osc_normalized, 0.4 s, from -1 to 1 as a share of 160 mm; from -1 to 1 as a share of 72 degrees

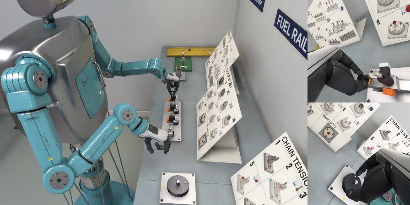R 400 -171 1022, 0 0 -100, 100 0 0, 22, tips 15 21 124, 15 73 125, 6 43 74. L 441 356 946, -1 1 -100, -79 -61 0, 3, tips 15 -34 124, 15 -62 125, 7 -44 68. Base. Camera 476 -794 1704, -11 80 -58, 99 9 -6

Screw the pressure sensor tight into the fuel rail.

[0.000, 0.000, 0.000, 0.000, 0.000, 0.000, 0.55, 0.000, 0.000, 0.000, 0.000, 0.000, 0.000, 0.000, 0.000, 0.000, 0.002, -0.010, -0.007, -0.007, -0.003, -0.630, 1.00, 0.006, 0.002, 0.000, 0.000, 0.000, 0.000, 0.001, -0.001, -0.019, 0.000, 0.000, 0.000]
